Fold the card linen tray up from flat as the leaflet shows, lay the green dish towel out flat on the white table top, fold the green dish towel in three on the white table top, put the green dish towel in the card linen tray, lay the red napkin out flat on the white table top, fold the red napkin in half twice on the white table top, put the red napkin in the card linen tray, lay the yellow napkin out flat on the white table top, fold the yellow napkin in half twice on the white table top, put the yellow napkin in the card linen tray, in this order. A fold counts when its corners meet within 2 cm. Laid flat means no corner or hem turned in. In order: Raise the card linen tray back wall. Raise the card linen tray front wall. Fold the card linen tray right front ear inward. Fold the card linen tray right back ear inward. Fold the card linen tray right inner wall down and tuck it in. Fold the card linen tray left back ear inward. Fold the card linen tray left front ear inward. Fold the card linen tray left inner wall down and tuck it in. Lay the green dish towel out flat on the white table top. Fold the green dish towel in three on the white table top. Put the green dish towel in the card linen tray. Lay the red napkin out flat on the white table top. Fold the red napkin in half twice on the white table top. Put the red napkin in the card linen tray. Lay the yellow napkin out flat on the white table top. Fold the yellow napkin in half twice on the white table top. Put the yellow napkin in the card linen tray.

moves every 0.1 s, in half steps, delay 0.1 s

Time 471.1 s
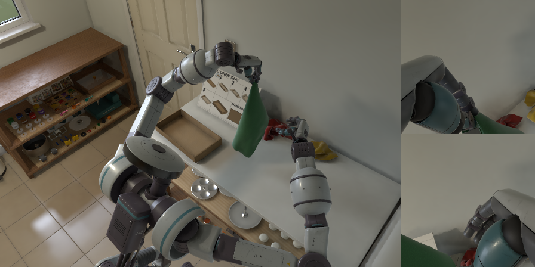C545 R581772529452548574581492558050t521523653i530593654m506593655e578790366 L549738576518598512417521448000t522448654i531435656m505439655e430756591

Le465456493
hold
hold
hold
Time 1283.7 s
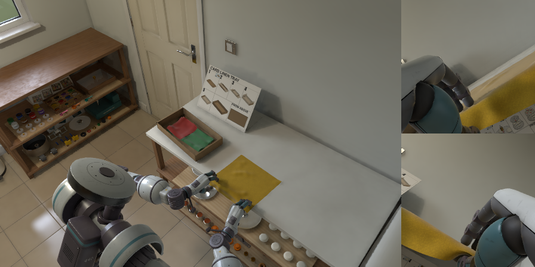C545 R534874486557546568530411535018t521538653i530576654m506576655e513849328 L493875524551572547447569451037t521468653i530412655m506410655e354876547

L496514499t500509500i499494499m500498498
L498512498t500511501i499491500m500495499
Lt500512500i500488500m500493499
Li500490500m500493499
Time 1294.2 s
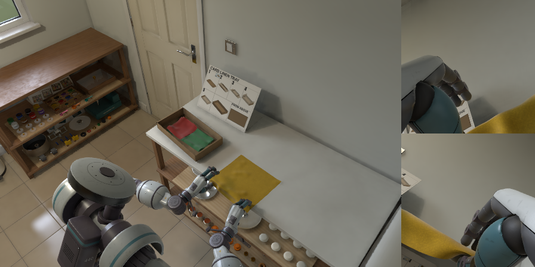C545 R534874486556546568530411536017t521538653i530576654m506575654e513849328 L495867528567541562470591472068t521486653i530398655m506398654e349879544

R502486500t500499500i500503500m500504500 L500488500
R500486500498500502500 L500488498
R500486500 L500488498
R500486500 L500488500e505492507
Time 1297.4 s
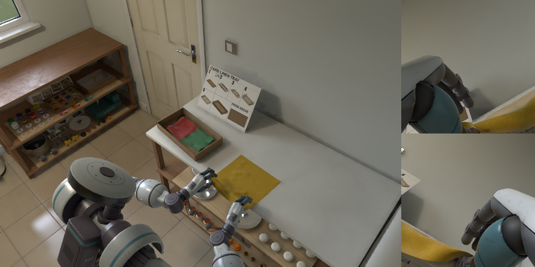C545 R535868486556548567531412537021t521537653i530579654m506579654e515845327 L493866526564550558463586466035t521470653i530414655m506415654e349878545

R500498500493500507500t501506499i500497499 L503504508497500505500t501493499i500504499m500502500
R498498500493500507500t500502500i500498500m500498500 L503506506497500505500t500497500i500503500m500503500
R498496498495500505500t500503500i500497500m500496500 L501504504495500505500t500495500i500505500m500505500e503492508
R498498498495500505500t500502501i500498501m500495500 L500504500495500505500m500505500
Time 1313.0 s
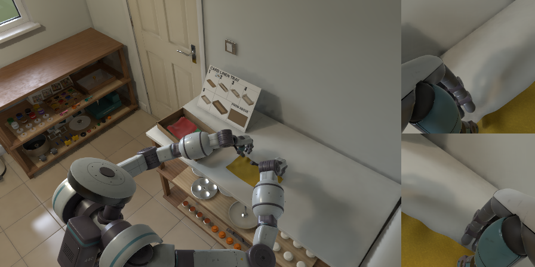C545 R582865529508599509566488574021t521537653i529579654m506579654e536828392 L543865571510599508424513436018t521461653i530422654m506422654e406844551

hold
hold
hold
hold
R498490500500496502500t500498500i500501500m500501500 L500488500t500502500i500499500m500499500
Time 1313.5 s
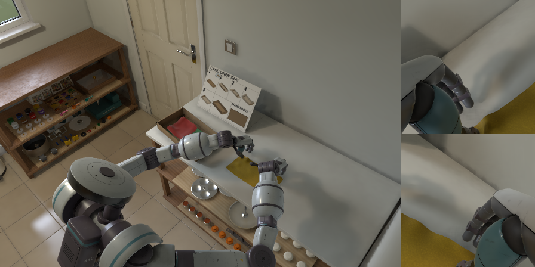C545 R582866529509599510566486574034t521531653i529585654m506586654e536828392 L544865571511599509425514436034t521469653i530415654m506415654e406845551

R496482501498492502500 L498476498502500498500
R494476501498490502500t500495500i500505500m500504500 L495468497503500495500i500498500m500498500
R492478499496488503500t500499500i500501500m500501500 L493472495t501502500
R492480499496486503500t500496500i500504500m500504500 L493476495502500498500i500498500m500498500e493490509
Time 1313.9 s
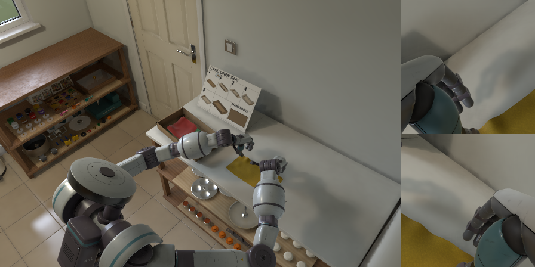C545 R581862529507599510562488577040t521528653i530588654m505588654e536827392 L543861571513599510425516436037t521470653i530413654m506413654e405844551

R492484501498484502500t500499500i500501500m500502500 L493478491504500497500t500502500
R490490503498480500500t500495500i500505500m500505500 L488480488503502495500t500502500
R488492504498474500500t500499500i500501500m500501500 L483482484503502495500t500502500i500498500m500498500
R486492502498472500500t501496500i500504500m500504500e504486499 L477482483503502495500
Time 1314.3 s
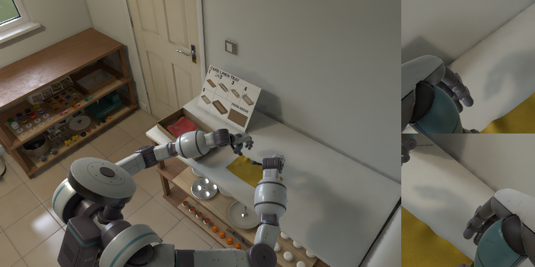C545 R579859530506599508551490585046t521525653i530592654m505592655e536825392 L541856569515598512425520437041t521473653i530412654m505412654e403843553

R486490502498470502500t501499500i500501500m500501500 L473482480503500495500t500502500
R484490502496468503500t500495500i500504500m500504500 L466482477503500495500i500499500m500499500
R483492505496466503500t500498500i500501500m500501500 L458482474503502495500t500502500i500499500m500498500
R481492505498466500500t500495500i500504500m500504500 L453480471505502495500i500498500
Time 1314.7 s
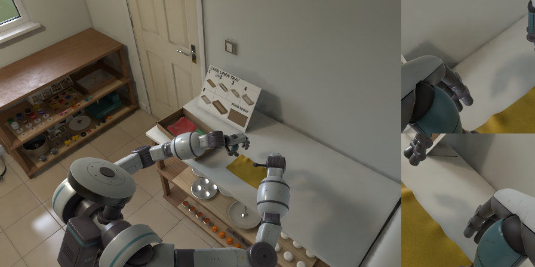C545 R576857530503600507531492595052t521522653i530595654m505595655e537822393 L535852565519597515425524438044t521474653i530410655m505410654e398845555

R479492505498464500500t500499500i500501500m500501500 L449482469505502495500t500502500e458508517
R477494506496464503500t500496500i500504500m500504500 L446484466503502495500i500498500m500499500
R477496506496464503500t500499500i500501500m500501500 L442488464503502495500t500502500m500499500
R479498507496464503500t500496500i500504500m500504500 L441492460503502495500t500502500i500498500m500498500
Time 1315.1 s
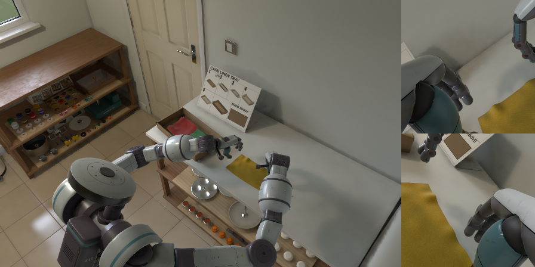C545 R571856531501600506506494600059t521519653i530597654m505598655e537822396 L524849558523596518426530440048t521476653i530408655m505408654e389848558

R477498508496462503500t500499500i500501500m500501500 L443496460505502495500
R479498505496462501500t500496500i500504500m500504500 L447498459505502495500t500502500i500498500m500498500e457514507
R478500503496464501500t500499500i500501500m500501500 L449502459505500493500e458514504
R480502503498466500500t500496500i500504500m500504500 L449504457507500493500t501502500m500498500e458518502
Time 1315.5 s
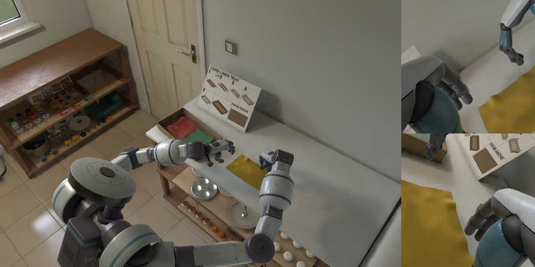C545 R566856532500600504479496598064t521516653i530600654m505601655e536822402 L513847550528593522427536442052t521478653i530406655m505406654e379852559

R481504505498466500500t500499500i500501500m500501500 L449508457507500493500i500499500e459522498
R483506505498468500500t500496500i500504500m500504500 L449510459507500493500t500502500i500498500m500498500e457522496
R481506507498470498500t500499500i500501500m500501500 L449514459507500491500e457522494
R483508505498472498500t500496500i500504500m500504500 L451516459507500491500t500502500e459524494
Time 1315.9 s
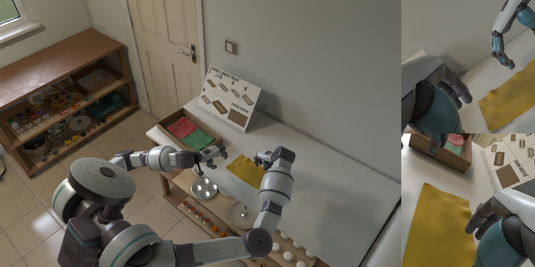C545 R562856533499600503457497590070t521513653i530603654m505604655e535822408 L502849542534590527429543444056t521480653i530404655m505404654e370856559

R483508505498472500500t500499500i500501500m500501500 L456514460507500493500i500499500m500499500e465522493
R484510504498474500500t500495500i500504500m500504500 L460514462505500493500t500502500i500499500e468520491
R484510504498476500500t500499500i500501500m501501500 L462514463505500495500m501499500
R486512504496478499500t500496500i500504500m501504500 L462518463505500495500i500498500m501499500
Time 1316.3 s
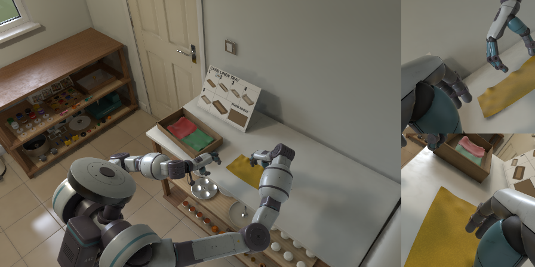C545 R559858534499600502440498580076t521510653i530606654m505607655e533822414 L493851534540587531432550446059t521482653i530403655m505403654e362861558

R486510504498478498500t501499500i500501500m500501500 L462516465505500493500t500501500m500498500
R486512504498478498500t501495500i500504500m500504500 L462516465505500493500t500501500e472518490
R488510504498480500500t500493500i500507500m500506500 L467516469503500495500
R490506503498488500500t500490500i500510500m500510500 L481510479502500498500
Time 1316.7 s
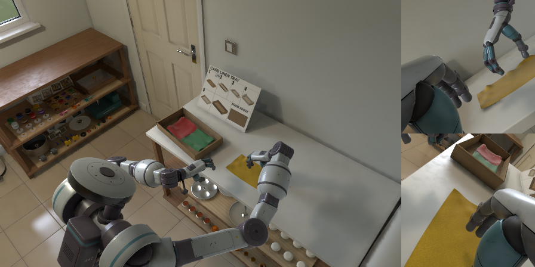C545 R556861535500600501428500569083t522506653i530610655m506610655e531822420 L486854527544583534435555448061t521483653i530401655m506401654e355866555

Rt500489500i500511500m500511500 L493506493
Rt500489500i500507501m500511500
R502500500t500489499i500510499m500511500
Rt500492499i500508499m500509500
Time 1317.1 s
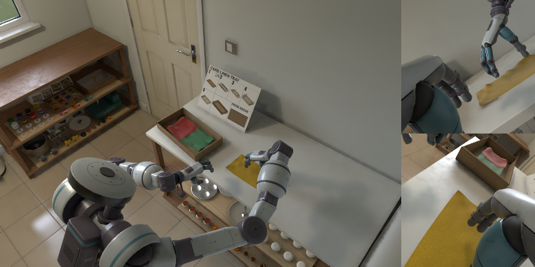C545 R555861535500600500426500567110t521492653i530623655m506623655e531822422 L484856525544583534435556448062t521483653i530401655m506401654e353867555

hold
hold
R498506500
R498512500
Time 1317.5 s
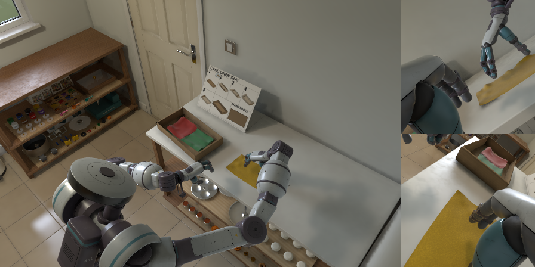C545 R555861535500600500426500567119t521487652i530630653m506630655e531822422 L484855525544583534435556448062t521483653i530401655m506401654e353867555

R496516501e499502496
R496518503e500502498
R496518503
R496520501
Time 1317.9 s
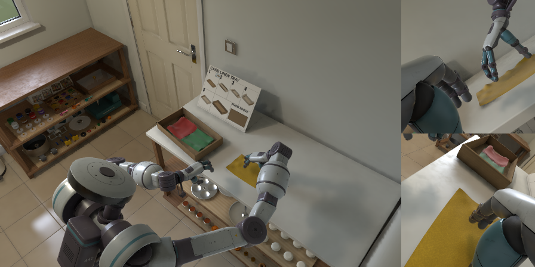C545 R555864535500600500426500567119t521486652i530630654m506630655e531822422 L484855525544583534435556448062t521483653i530401655m506401654e353867555

R496516501
R496514501500502500500
hold
hold
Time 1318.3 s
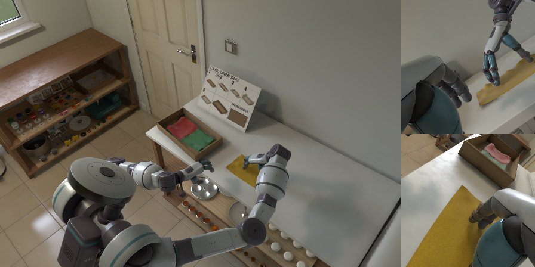C545 R554868536500600500426500567119t521486652i530630654m506630655e530824421 L484855525544583534435556448062t521483653i530401655m506401654e353867555

hold
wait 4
R500502500
R500504500
R500506500
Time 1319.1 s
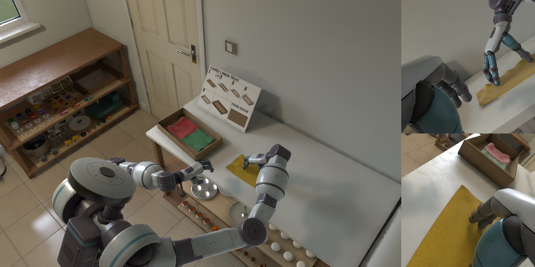C545 R554868536500600500426500567119t521486652i530630654m506630655e530825421 L484855525544583534435556448062t521483653i530401655m506401654e353867555

R500506500
R500506500
hold
R500506500
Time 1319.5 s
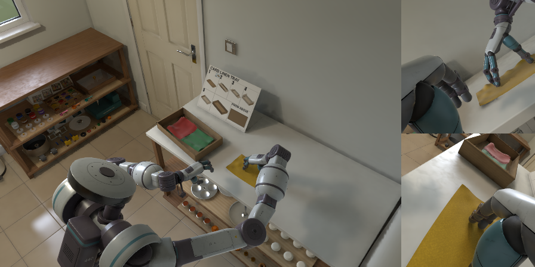C545 R554869536500600500426500567119t521486652i530630654m506630655e530825421 L484855525544583534435556448062t521483653i530401655m506401654e353867555

hold
hold
hold
hold
hold
hold
Rm500500499
hold
hold
hold
Rm500500501
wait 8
Rm500499501
hold
hold
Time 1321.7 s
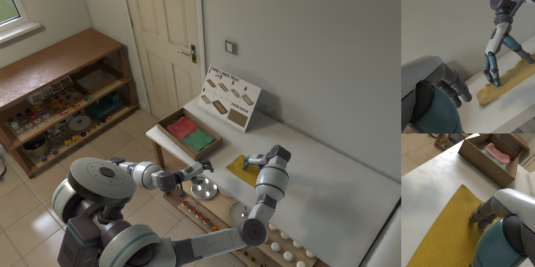C545 R554869536499600501426499567119t521486652i530630654m506630655e530825421 L484855525544583534435556448062t521483653i530401655m506401654e353867555

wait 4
R502506500500500500500m499500500
hold
hold
R500504500498500500500
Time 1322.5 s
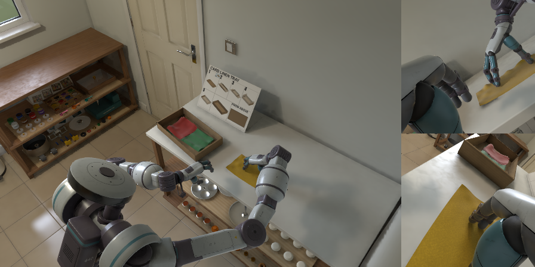C545 R554869536499600501426498567119t521486652i530630654m505630655e530826421 L484855525544583534435556448062t521483653i530401655m506401654e353867555

R500504500498502500500
R500506500
R500506498500506500500
R498506498500508500500m501500500
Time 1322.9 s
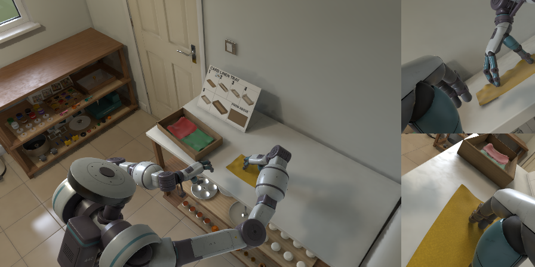C545 R554869536499600501427498568119t521486652i530630654m505630655e530826421 L484855525544583534435556448062t521483653i530401655m506401654e353867555

R498504498498508500500t501500500
R498506498498510500500
R498506498500510500500
R498506498500512500500
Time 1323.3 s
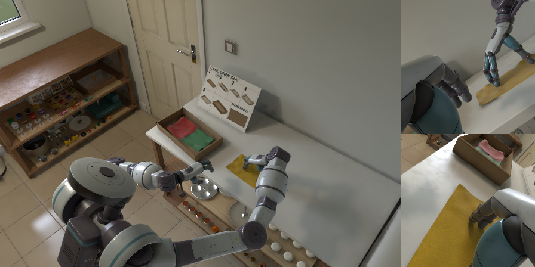C545 R553869535499600501431498573119t521486652i530630654m507631654e531827418 L484855525544583534435556448062t521483653i530401655m506401654e353867555

R498504498498512500500t502501500m499499500
R498504498498512500500
R500506498500510500500
R500506498500510500500m499498501
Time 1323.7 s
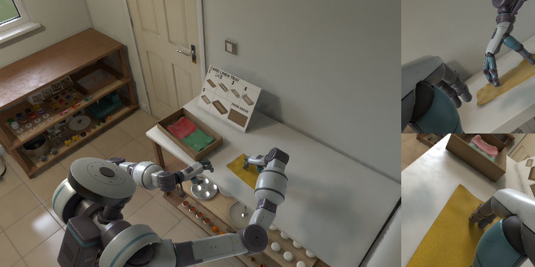C545 R553869535499600501437499578119t522487652i530630654m506631654e531828415 L484855525544583534435556448062t521483653i530401655m506401654e353867555

R498506498500512500500
R496506499500512500500
R498506498498512500500t500501500
R498506498498512500500t500502500
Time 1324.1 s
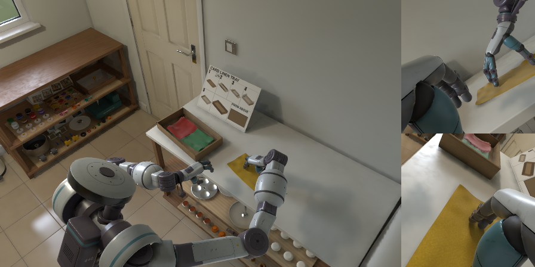C545 R552869535499600502443498582119t522486651i530630654m506631655e532829412 L484855525544583534435556448062t521483653i530401655m506401654e353867555

R498506498498512500500t500502500
R498506498498510500500t500500501
R498506500498510498500t500499500
R498506500498512498500
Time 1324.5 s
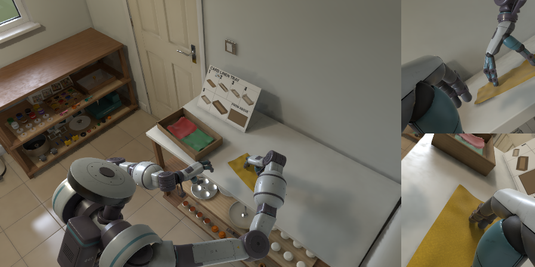C545 R552869535499600501449498586119t521487652i530630654m506631655e532829410 L484855525544583534435556448062t521483653i530401655m506401654e353867555

R500508498500512500500t500501499
R499506496500510500500t500501500
R500506498498508500500t500500501
R498506500498506500500m500498500
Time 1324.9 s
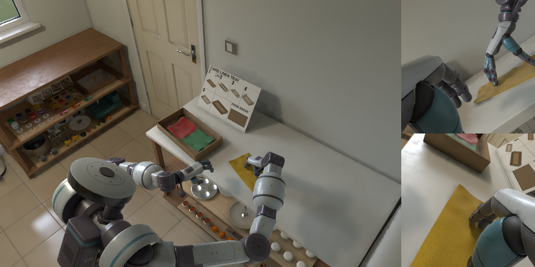C545 R551869535499600502456498590119t521487651i530630654m506631655e533830407 L484855525544583534435556448062t521483653i530401655m506401654e353867555

R498506500498504500500
hold
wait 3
Rt501501500
hold
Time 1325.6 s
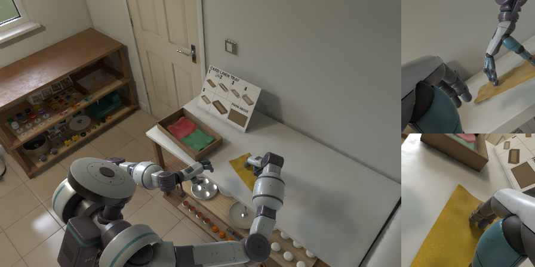C545 R551869535499600502458498591119t521486652i530630654m506630654e533830406 L484855525544583534435556448062t521483653i530401655m506401654e353867555

hold
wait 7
Rm500498501
Rt501502500
hold
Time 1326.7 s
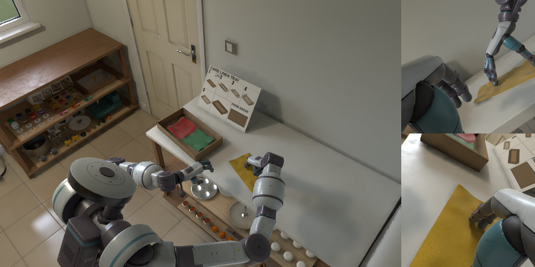C545 R551869535499600502458498591119t521486651i530630654m506630654e533830406 L484855525544583534435556448062t521483653i530401655m506401654e353867555

Rt501503501
hold
Rt501503501
Rt501503500
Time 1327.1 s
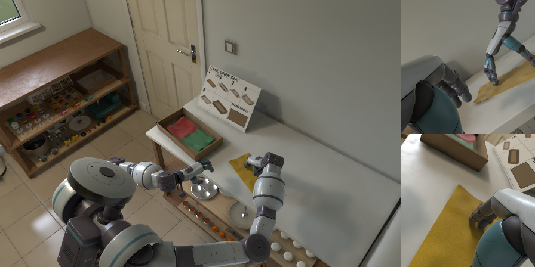C545 R551869535499600502458498591119t522488652i530630654m506630655e533830406 L484855525544583534435556448062t521483653i530401655m506401654e353867555

Rt500503500
hold
hold
Rt500502500
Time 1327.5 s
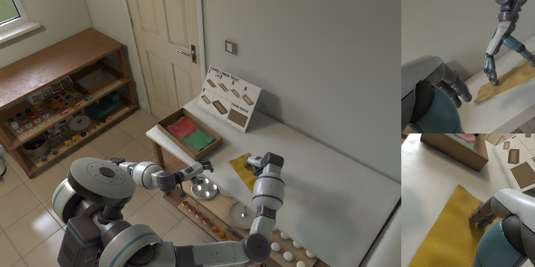C545 R551869535499600502458498591119t522490652i530630654m506630655e533830406 L484855525544583534435556448062t521483653i530401655m506401654e353867555

hold
Rt500502501
hold
hold
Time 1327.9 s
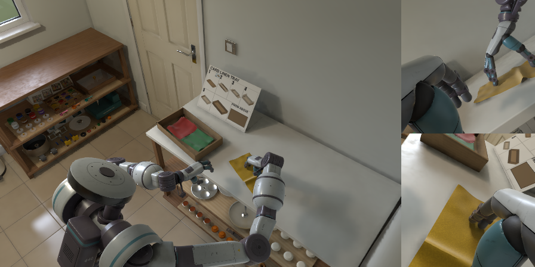C545 R551869535499600502458498591118t522491652i530630654m506630655e533830406 L484855525544583534435556448062t521483653i530401655m506401654e353867555

Rm499499500
hold
Rt500500499
Rm500499500
hold
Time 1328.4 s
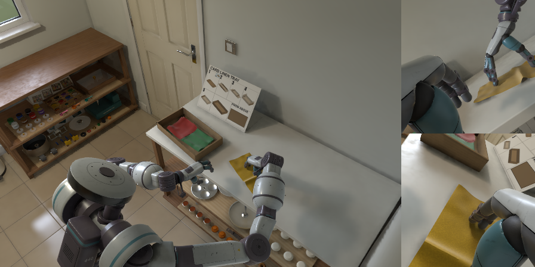C545 R551869535499600501458499591118t522492652i530630654m505630654e533830406 L484855525544583534435556448062t521483653i530401655m506401654e353867555

Rt500501501
hold
hold
hold
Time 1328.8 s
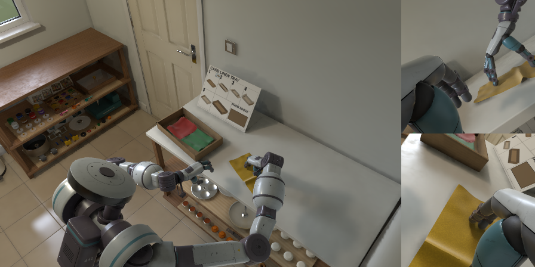C545 R551869535499600501458499591118t522492653i530630654m505630654e533830406 L484855525544583534435556448062t521483653i530401655m506401654e353867555

Rt500500499
hold
hold
Rt500501501
hold
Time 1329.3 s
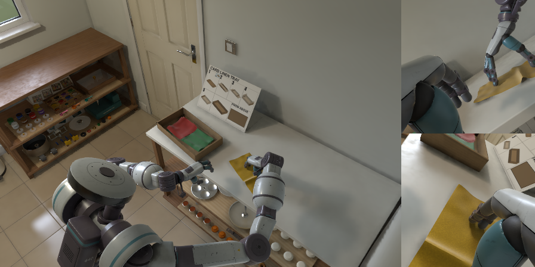C545 R551869535499600501458498591118t522492652i530630654m506630654e533830406 L484855525544583534435556448062t521483653i530401655m506401654e353867555

hold
Rm501499500
Rt499500499
hold
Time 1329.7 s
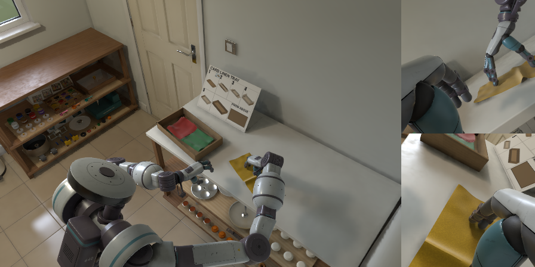C545 R551869535499600501458499591117t522492653i530630654m506630654e533830406 L484855525544583534435556448062t521483653i530401655m506401654e353867555

hold
Rt500501501m500499501
Rt500501501
hold
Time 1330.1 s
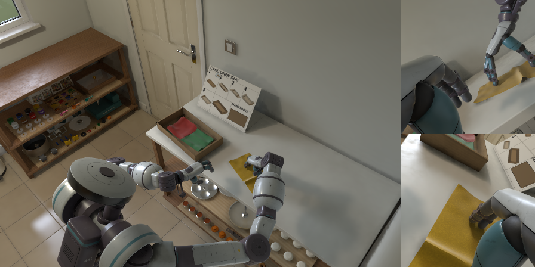C545 R551869535499600501458498591118t522492652i530630654m506630654e533830406 L484855525544583534435556448062t521483653i530401655m506401654e353867555

R500508500500502500500
R498508498500506500500t500499499
R498506498498508500500
R498506498498510500500m499500500
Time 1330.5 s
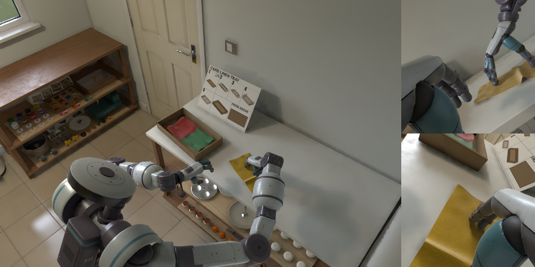C545 R551869535500600502460498592117t521492652i530630654m506630655e533830405 L484855525544583534435556448062t521483653i530401655m506401654e353867555

R498506498500510500500t501500500
R498506498500512500500t500496500
R500506498498512500500t500495500
R498506500498512500500t500495500
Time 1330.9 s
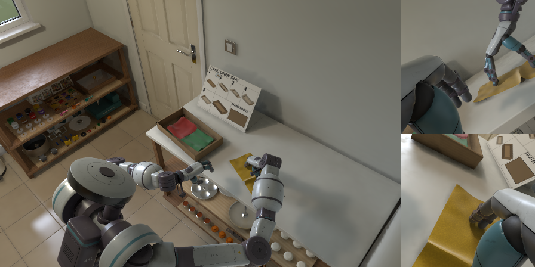C545 R550869534500600502467498594119t521491652i530630654m506631655e533831403 L484855525544583534435556448062t521483653i530401655m506401654e353867555

R498506498498512500500t501497499
R498506498498512500500
R498506498500512500500t501500499
R498506500500512500500t500501500
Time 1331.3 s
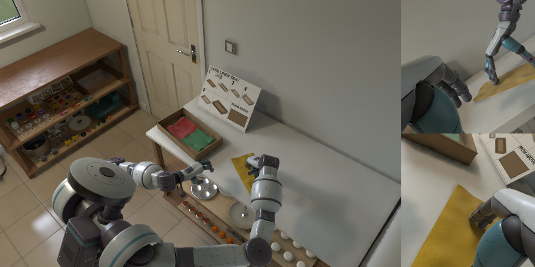C545 R550869534499600502474498597119t522486651i530630654m506631654e534831401 L484855525544583534435556448062t521483653i530401655m506401654e353867555

R498504498498510500500t500501501m500498501
R496506499498510500500
R498506498498512500500t501501500
R498506498498512500500t501502500m499497500
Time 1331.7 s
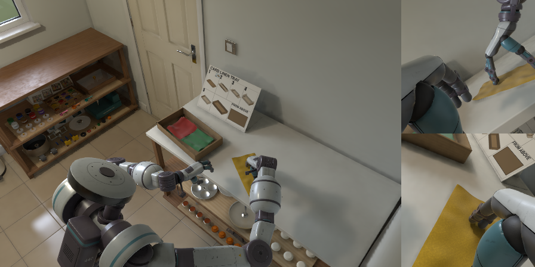C545 R549869534500600502481498598119t521486651i530630654m506631655e534831399 L484855525544583534435556448062t521483653i530401655m506401654e353867555

R498506500498512500500
R498506500498512500500t501502500
R498506498498512500500t501502500
R496506499498512500500t501503501
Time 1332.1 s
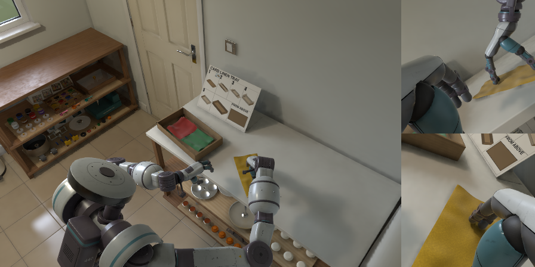C545 R549869534500600502490498599119t522488651i530630654m506630654e534831398 L484855525544583534435556448062t521483653i530401655m506401654e353867555

R496506499498512500500t501504501
R498506498498512500500t501503501
R498508498498512500500
R498508500500510500500m500499501
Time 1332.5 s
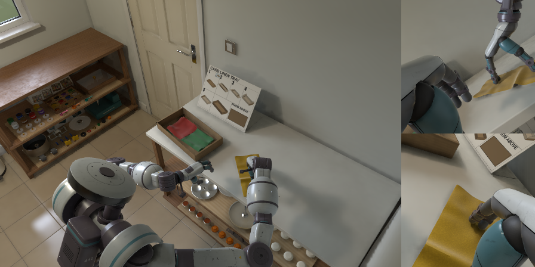C545 R548869534500600502498498600118t522491652i530630654m505630654e534831397 L484855525544583534435556448062t521483653i530401655m506401654e353867555

R498506500500510500500
R498506498498512500500t501501500
R496508499498512500500m500499500
R496508499498512500500t501500500m500499500
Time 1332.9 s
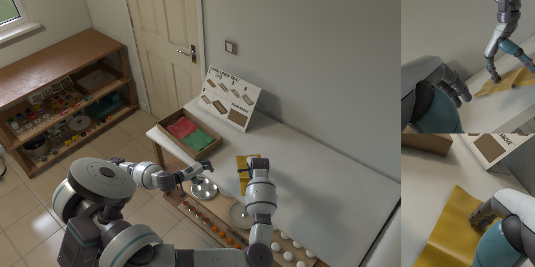C545 R548869534500600502505498600118t522491652i530630654m506630655e534832396 L484855525544583534435556448062t521483653i530401655m506401654e353867555

R498506498498512502500
R498506498500512502500
R498506500500512500500
R498506500498512500500
